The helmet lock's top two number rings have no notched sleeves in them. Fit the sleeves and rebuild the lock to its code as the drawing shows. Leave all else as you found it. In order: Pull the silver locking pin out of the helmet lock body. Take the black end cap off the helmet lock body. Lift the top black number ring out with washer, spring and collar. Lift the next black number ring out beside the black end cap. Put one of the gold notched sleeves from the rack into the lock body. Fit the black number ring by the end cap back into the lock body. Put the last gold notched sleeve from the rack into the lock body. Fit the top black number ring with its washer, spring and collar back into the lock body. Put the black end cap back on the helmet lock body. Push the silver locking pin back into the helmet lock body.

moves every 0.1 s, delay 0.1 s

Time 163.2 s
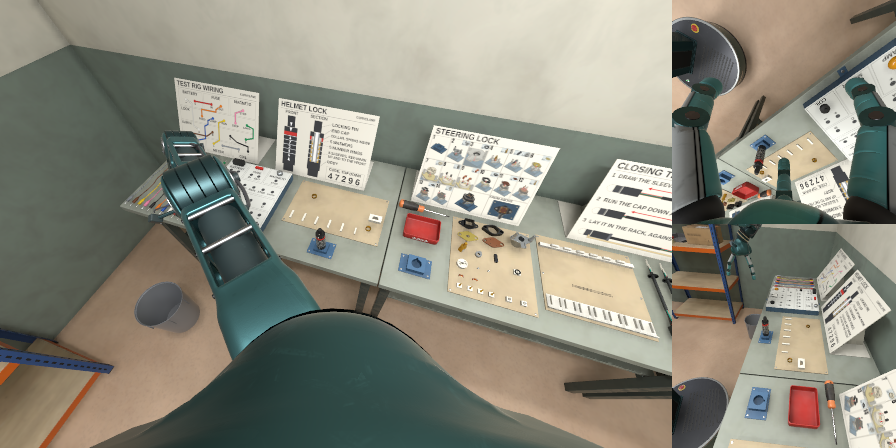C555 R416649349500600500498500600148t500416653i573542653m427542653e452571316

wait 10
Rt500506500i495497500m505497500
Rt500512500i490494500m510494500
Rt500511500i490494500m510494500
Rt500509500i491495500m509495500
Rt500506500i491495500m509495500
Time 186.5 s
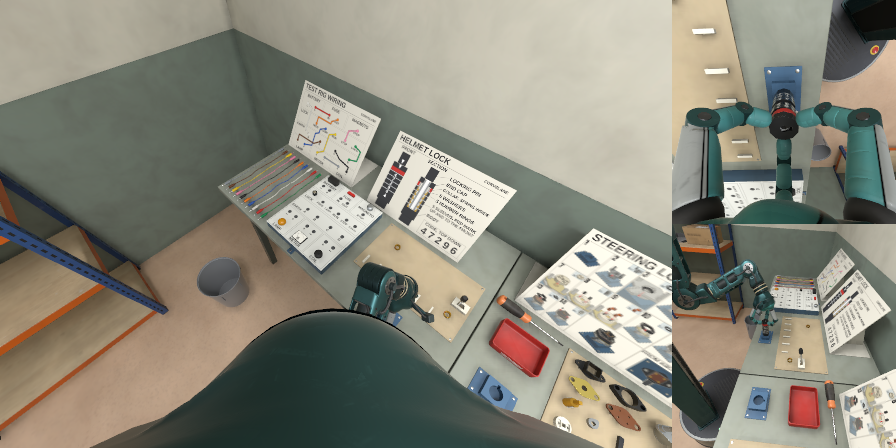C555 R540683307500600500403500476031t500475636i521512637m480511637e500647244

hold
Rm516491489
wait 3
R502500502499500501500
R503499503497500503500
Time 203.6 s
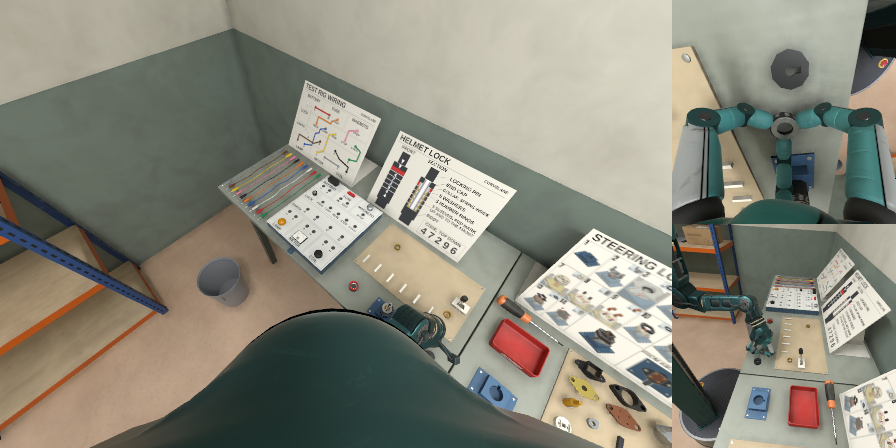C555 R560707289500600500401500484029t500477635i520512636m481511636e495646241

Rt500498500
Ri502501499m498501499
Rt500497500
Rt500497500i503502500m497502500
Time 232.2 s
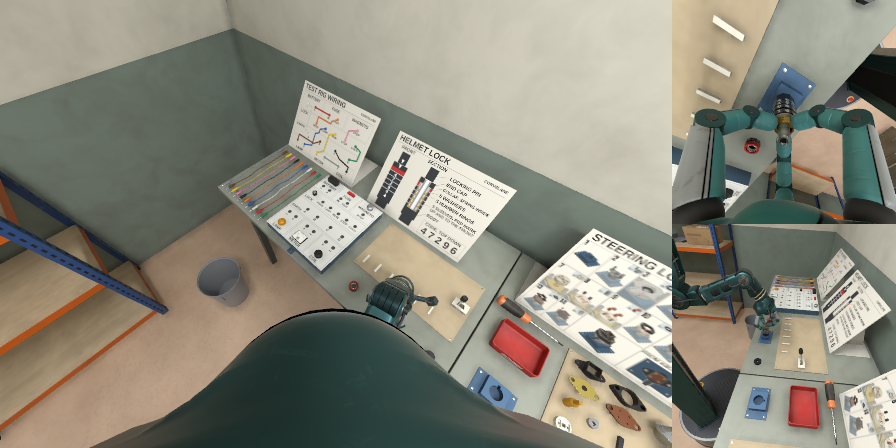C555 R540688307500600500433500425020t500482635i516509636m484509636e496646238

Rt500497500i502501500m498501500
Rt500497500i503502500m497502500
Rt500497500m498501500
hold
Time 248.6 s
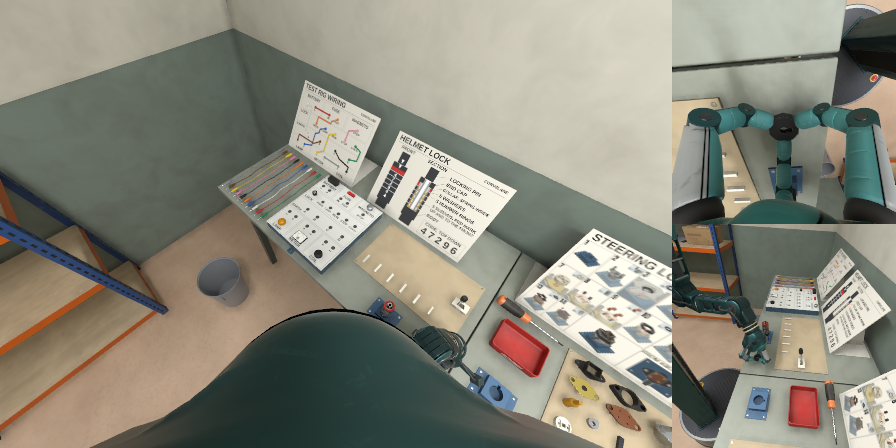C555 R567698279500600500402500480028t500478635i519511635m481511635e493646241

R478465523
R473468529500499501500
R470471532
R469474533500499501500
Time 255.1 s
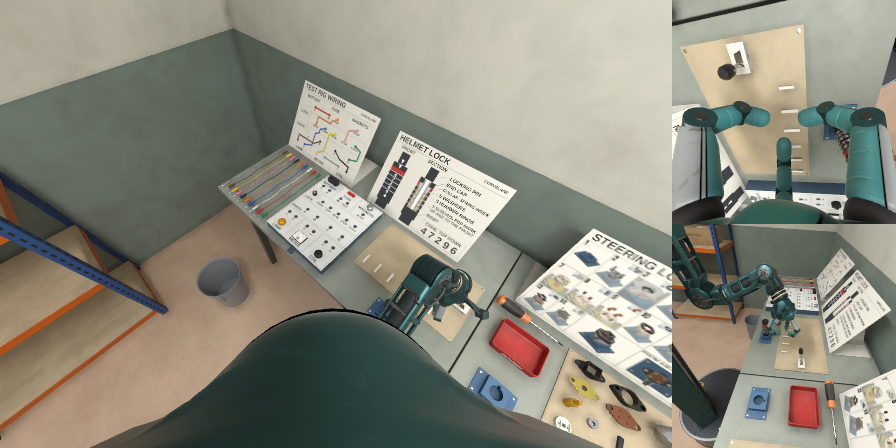C555 R579678311512599506402512487036t500474637i523513637m477513636e513645259

R542505505502502495500
R534504504502502496500
R522503503501502497500
R513502501
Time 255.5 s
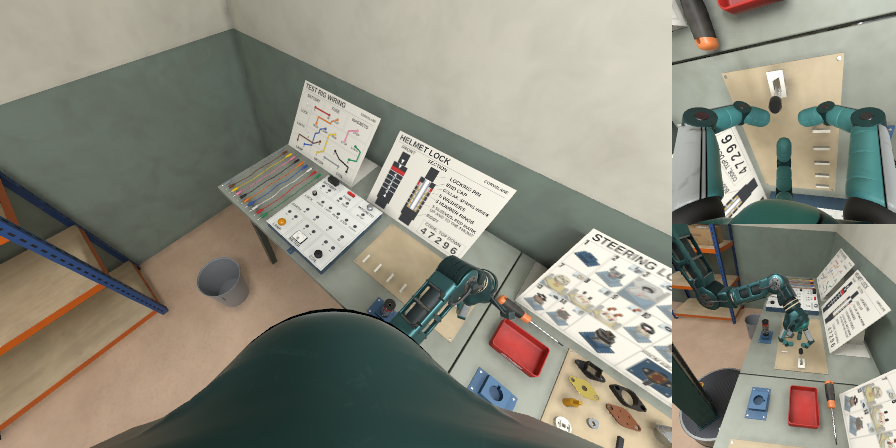C555 R594680313516598508402517490036t500474637i523513637m477513636e520643263

R506501501
R502500501501500499500
hold
hold
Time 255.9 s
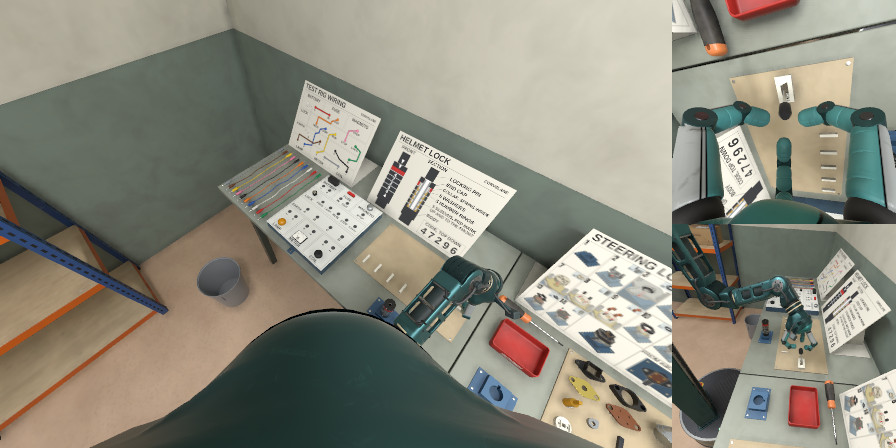C555 R596680313518598508402518491036t500474637i523513637m477513636e520643264

hold
R501505500
R502511501499500500500
R502516501
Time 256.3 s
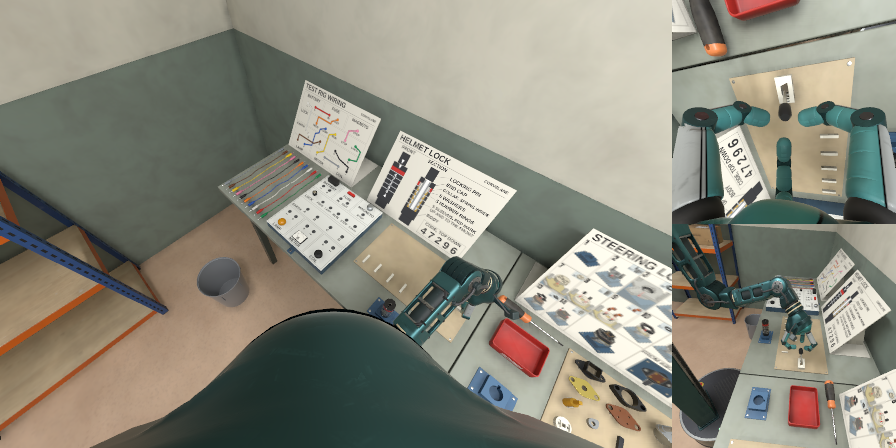C555 R596683313518598508402518491036t500474637i523513637m477513636e521643264

R503517502
R503514501
R502510501
hold
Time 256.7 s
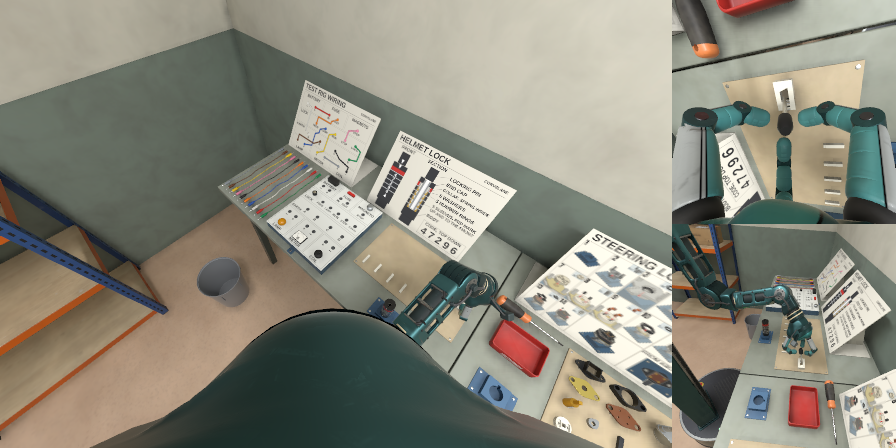C555 R597689313518598507402518491036t500474637i523513637m477513636e521642264

R500502500
hold
Rt500506500i495497500m504498500
hold
Rm504498500
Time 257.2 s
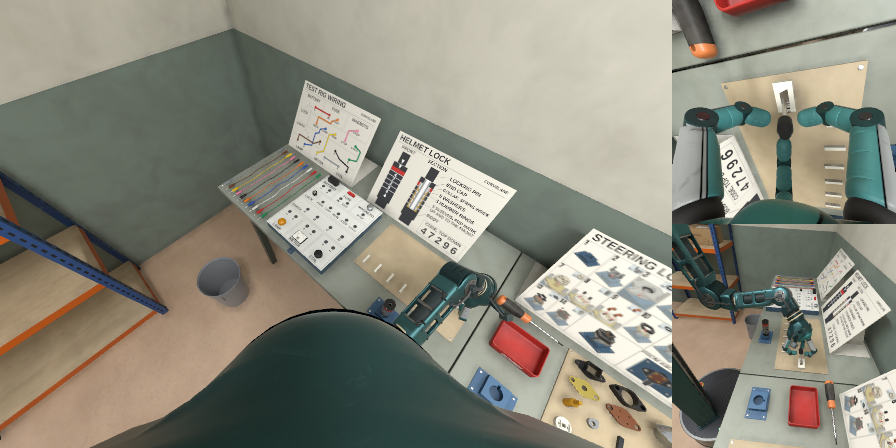C555 R597689314518598507402518491029t500478637i520511637m480512636e521642264

Rt500503500i495497500m504498500
Rt500503500i495497500m504498500
Rt500503500i495497500m504498500
Rt500504500i495497500m504498500
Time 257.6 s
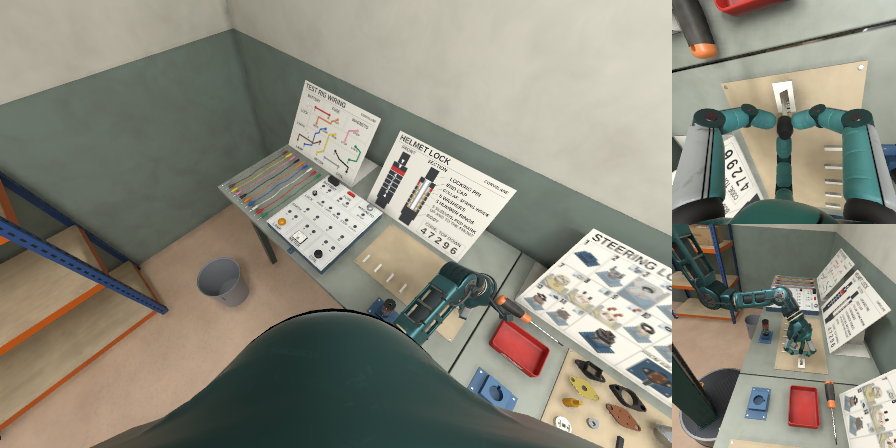C555 R597689314518598507402518491019t500482637i514508637m484509636e521642264

Rt500504500i495497500m504498500
Rt500504500i495497500m504498500
Rt500501498i497498497m503498498
Rt500504496i492496493m507496494
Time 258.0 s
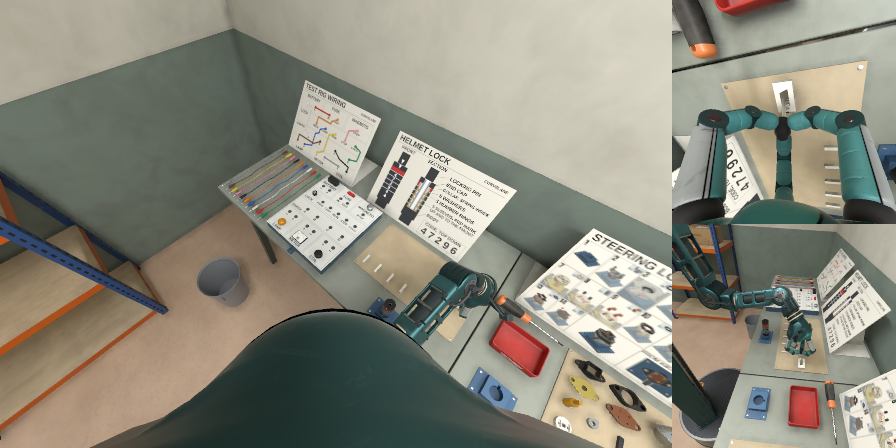C555 R597689314518598507402518491014t500484637i512507638m486508637e521642264

Rt500508493i488493489m512493490
Rt500509494i488493490
Rt500508495
hold
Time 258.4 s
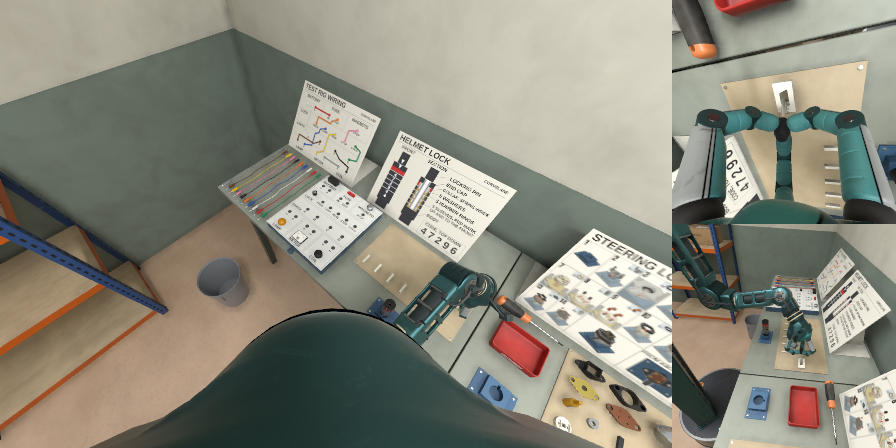C555 R597689313518598507402518491013t500485635i511506636m487508636e521642264

hold
R500494500
R499487500
R496482500
R490480499
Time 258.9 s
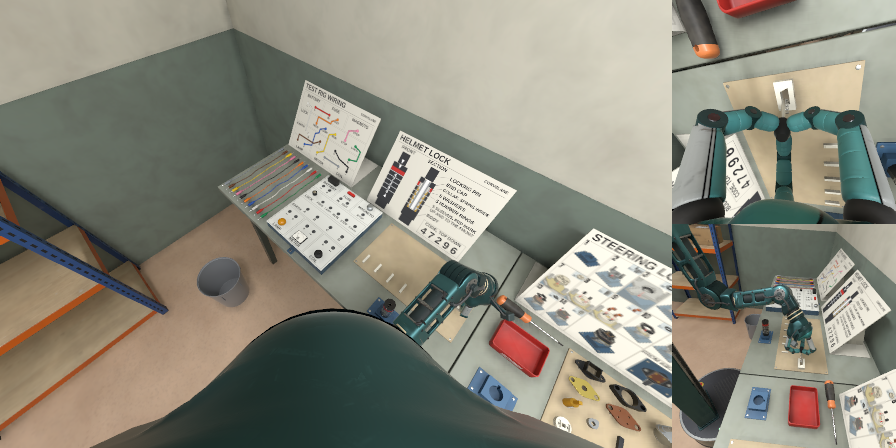C555 R597686313518598507402518491013t500485635i511506636m487508636e521642264

R479478497499499502500
R468477497498498503500
R459477496498498504500
R454478495498498505500
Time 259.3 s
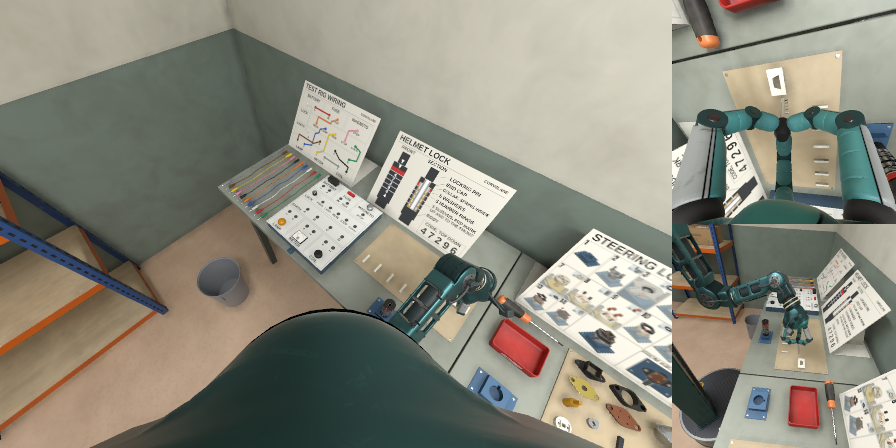C555 R587676312515599506402516489013t500485635i511506636m487508636e516644262

R452479494497497505500
R452481495497497505500
R451482495497498505500
R451484495497498505500
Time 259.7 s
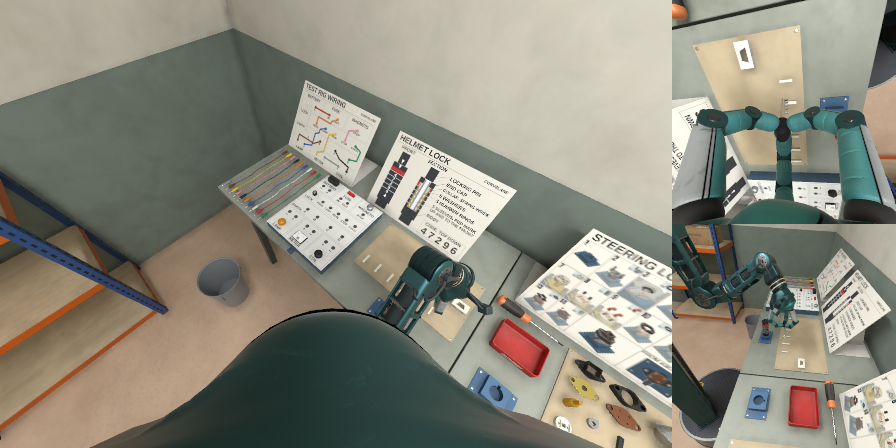C555 R566667310509599504402510485013t500485635i511506636m487508636e510645259

R453486495498497505500
R456489495498497505500
R463493496498498505500
R471497497498499504500
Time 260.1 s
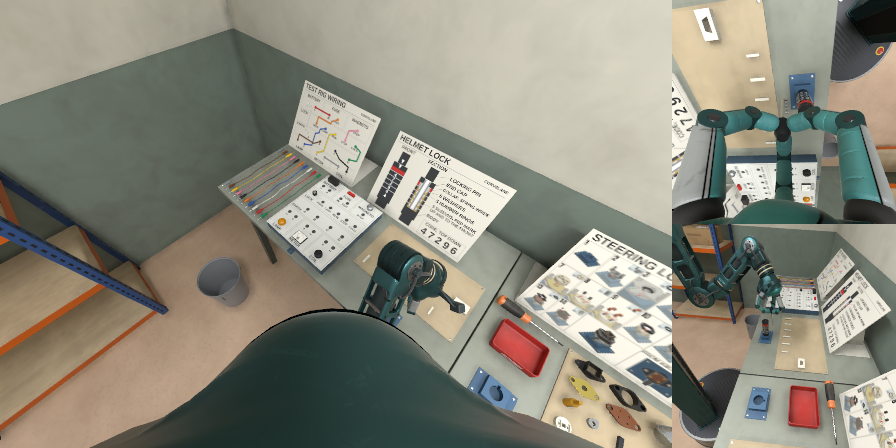C555 R547662308504600501402504481013t500485635i511506636m487508636e506646257

R481501498
R490503499499500502500
R496503500
hold
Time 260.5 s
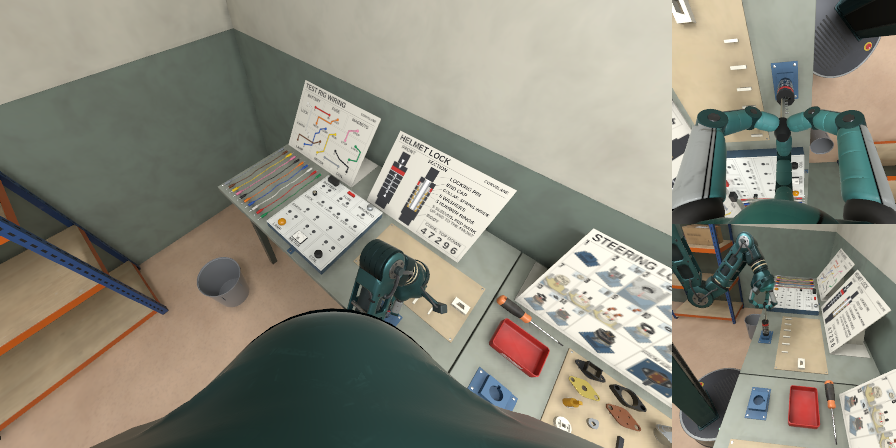C555 R540662307501600500402501480013t500485635i511506636m487508636e505646256

hold
hold
hold
R500503499501499501500
R499506498502499501500
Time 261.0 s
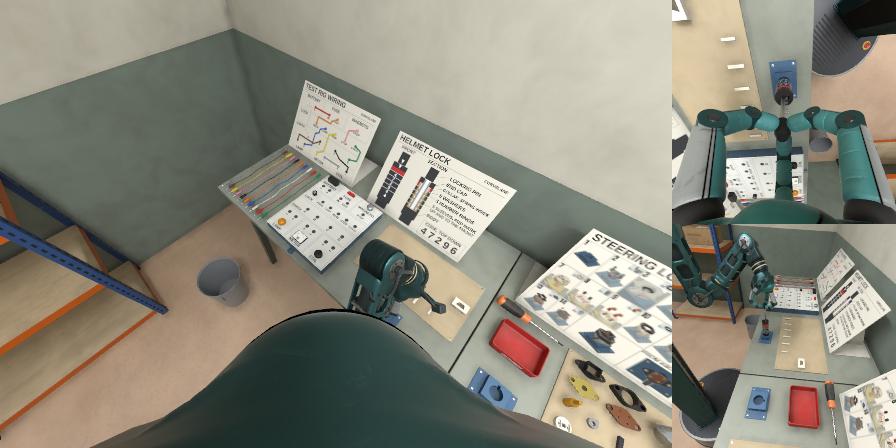C555 R540663307500600500402500480013t500485635i511506636m487508636e504646255

R500509499
R500511500
R501513500
R500515500
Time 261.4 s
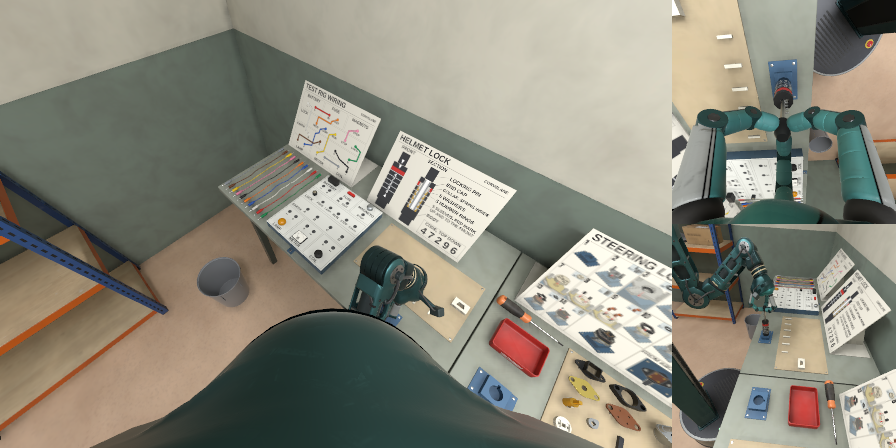C555 R540667307499600501402499479013t500485635i511506636m487508636e503646252

R500518500
R500519500
R500520500
R500519500
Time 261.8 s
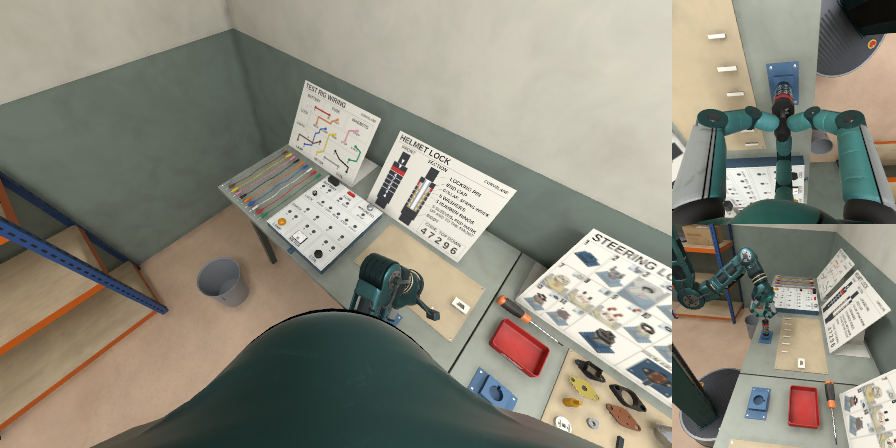C555 R540675307499600501402499479013t500485635i511506636m487508635e501647248

R500516500
R500512500
R500507500
R500502500
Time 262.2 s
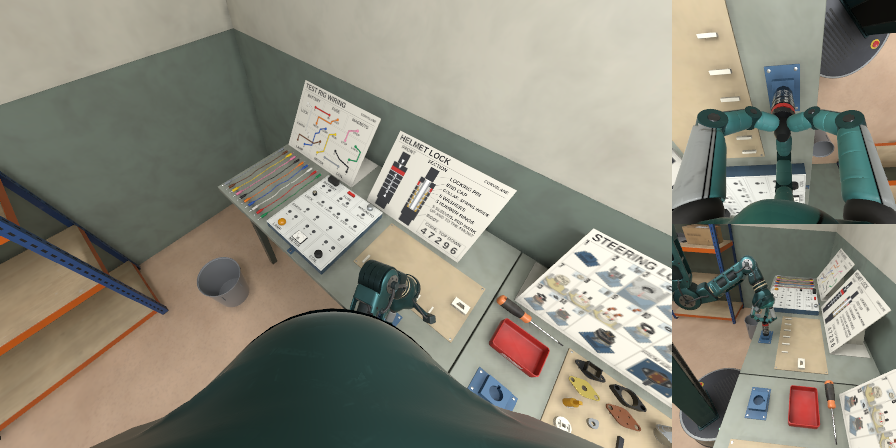C555 R540681307499600501402500479013t500485635i511506636m487508635e501647245

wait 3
Rt500504498i494496495m506496496
Rt500500499i499500500m501500500
Rt500499500i501500500m499500500
Rt500498500i501501500m499501500
Rt500498500i502501500m498501500
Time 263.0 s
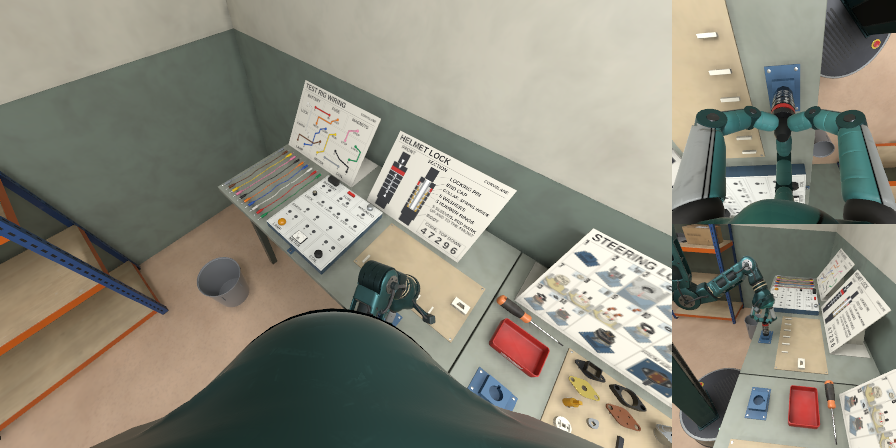C555 R540681307499600502402500479016t500483636i513507636m485508636e501647245

Rt500497500i502501500m498501500
Rt500497500i503502500m497502500
Rt500499500i504502500m498501500
hold
hold
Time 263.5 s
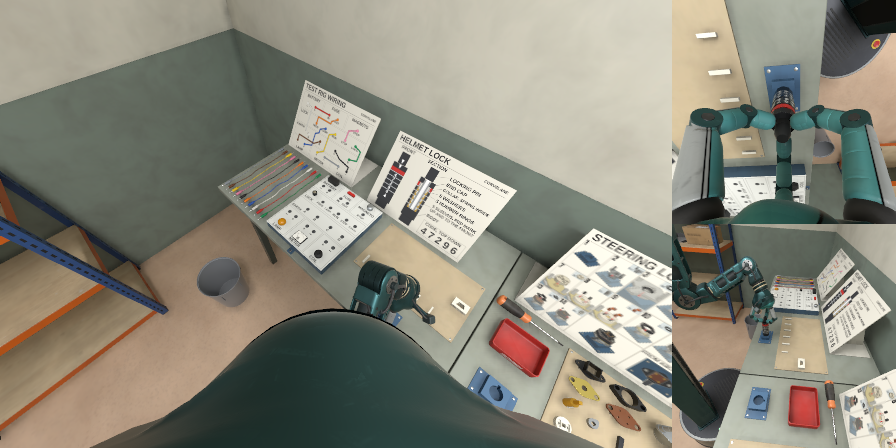C555 R540681307499600502402500479022t500480636i516509636m483510636e501647245

R500496500t500495501i505503500m496503501
R500489500t500489502i510506500m491505501
R501480500t500486505i514508506m486508506
R502471499t500485510i516509513m484509513
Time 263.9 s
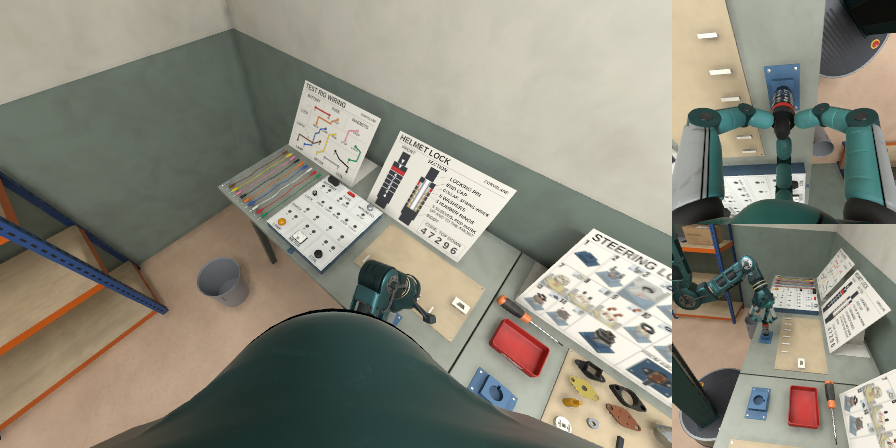C555 R540678307499600502402500479036t500473637i523513636m477513637e501647247

R508469493t500487513i510506512m490506512
R517474486499500500500i507504509m493504509
R523480482
R524484481
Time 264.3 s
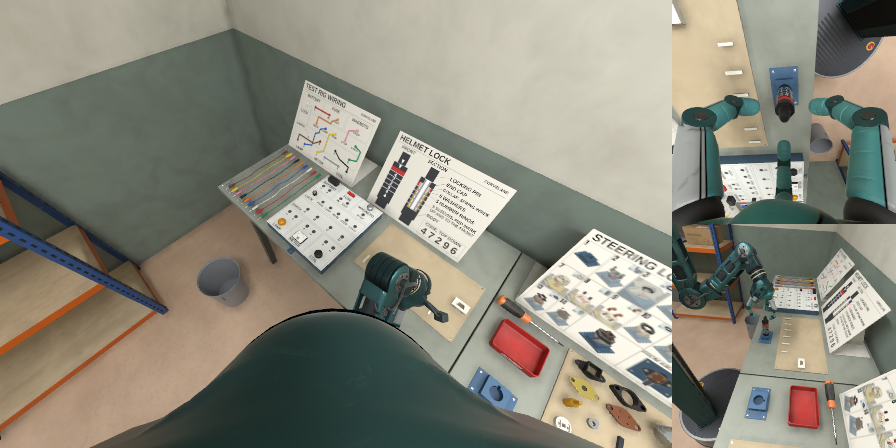C555 R545666303499600501402500479068t500458650i537521650m464521650e504647251

R520489484499501499500
R514493489t500499500
R507496494t500499500
R503498498
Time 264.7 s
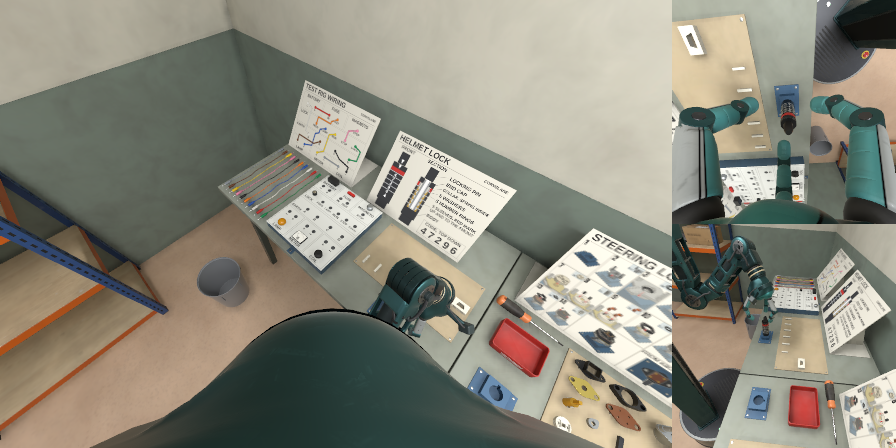C555 R552662297500600501402500480069t500458651i537522651m463521651e505646252

Rt500499500
R500500500
hold
hold
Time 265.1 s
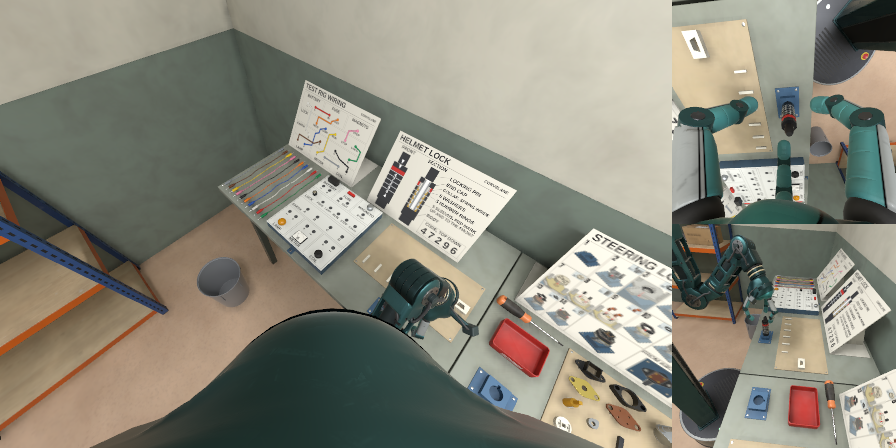C555 R552661297500600500402500480070t500457651i537522651m463521651e505646252

hold
hold
hold
hold
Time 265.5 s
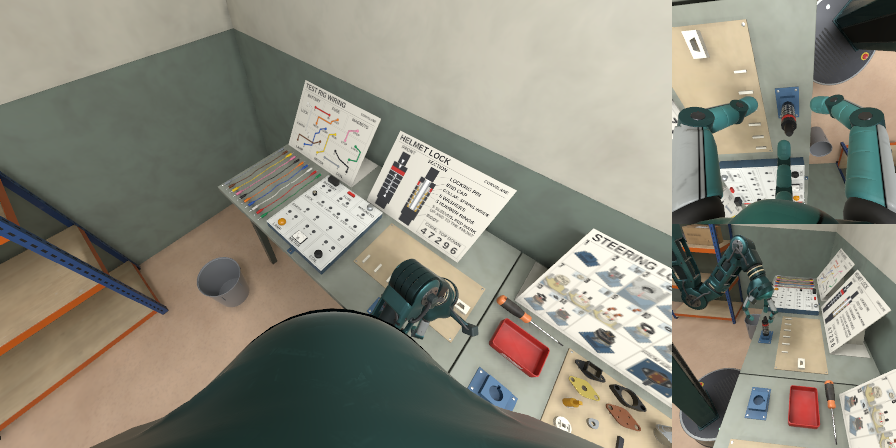C555 R552661297500600500402500480070t500457651i537522651m463521651e505646252

done
